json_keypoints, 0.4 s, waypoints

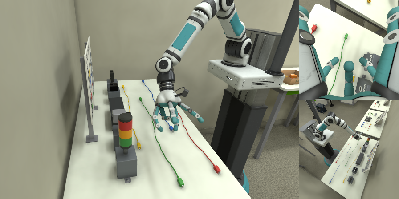R 592 396 167, 4 64 -77, 87 -41 -29, 103, tips 0 -119 127, 112 -36 129, 23 32 147, 12 -17 93, -37 -12 147. Base. Camera 838 958 597, -23 -86 -46, -97 24 5
{"arm": {"points": [587.3, 319.5, 258.6, 539.0, 421.3, 184.4, 645.7, 371.3, 148.6], "thumb": [0.0, -118.7, 127.2], "index": [111.8, -36.3, 129.1], "middle": [22.7, 31.9, 146.9], "ring": [12.1, -17.0, 93.2], "little": [-37.3, -12.3, 147.0]}, "base": [0.0, 0.0, 0.000]}

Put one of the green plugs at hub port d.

{"arm": {"points": [549.1, 418.6, 226.9, 512.6, 538.4, 177.0, 585.1, 468.3, 106.8], "thumb": [0.0, -118.2, 127.3], "index": [112.1, -36.1, 129.8], "middle": [23.4, 32.2, 147.5], "ring": [11.8, -16.6, 93.5], "little": [-36.9, -12.3, 147.0]}, "base": [-0.2, -0.2, 0.000]}
